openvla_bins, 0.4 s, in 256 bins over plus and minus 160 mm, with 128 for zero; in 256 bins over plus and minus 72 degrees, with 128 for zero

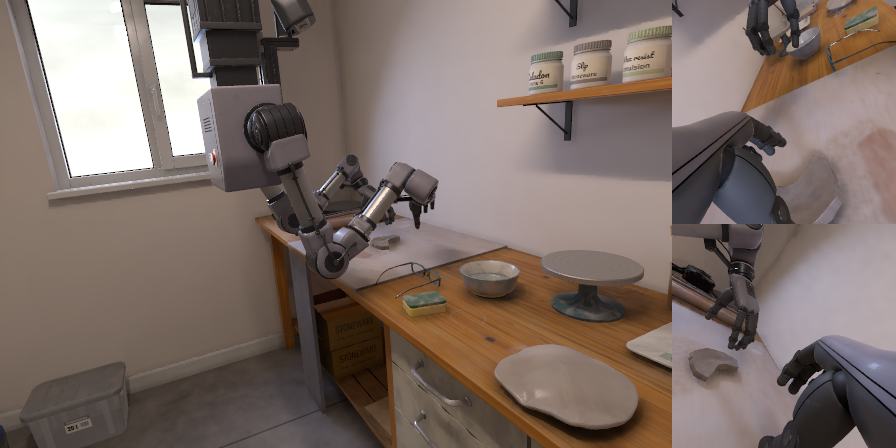R 260 -20 1272, 16 76 63, 11 -65 75, 55, tips 15 12 124, 24 82 125, 5 82 125, -14 82 122, -35 82 109. L 149 -13 1512, 11 97 23, -79 -5 61, 96, tips 15 13 123, 26 -106 124, 5 -107 125, -16 -106 122, -39 -101 104. Base. Camera 468, -9 -97 -24

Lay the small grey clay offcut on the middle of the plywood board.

128 128 128 128 128 128 146 128 128 128 128 128 128 128 128 128 128 128 128 128 128 128 116 100 140 128 128 128 255 128 128 128 128 128 128 128 128 128 128 128 128 128 127 127 128 128 128
